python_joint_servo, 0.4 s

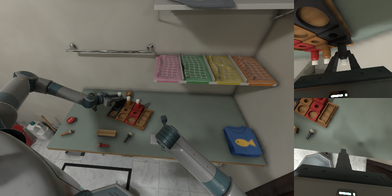R joints 50 49 -59 139 54 -95 52, 487 -190 148, 34 16 -93, 42 -91 0, 0. L joints 74 57 -114 111 -15 -41 -74, 698 286 91, 86 -23 -46, 26 97 0, 37. Torso joints 721. Base. Camera 155 -303 834, 60 37 -71, 51 -86 -3
right.servo_j([0.868, 0.856, -1.021, 2.435, 0.946, -1.656, 0.910])
right.gripper.move(0.000)
left.servo_j([1.299, 0.994, -1.986, 1.937, -0.268, -0.722, -1.299])
left.gripper.move(0.037)
torso.move(0.721)
base.move(0.000, 0.000, 0.000)

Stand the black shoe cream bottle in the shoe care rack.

left.servo_j([1.272, 0.986, -1.977, 1.917, -0.295, -0.719, -1.282])
left.gripper.move(0.000)
